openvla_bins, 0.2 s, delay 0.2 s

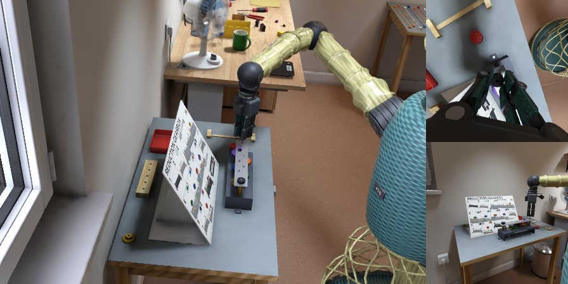R 109 -36 1825, -7 83 55, 70 44 -57, 22. Camera 1123, 7 -83 -55

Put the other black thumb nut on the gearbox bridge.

128 130 130 128 138 134 40
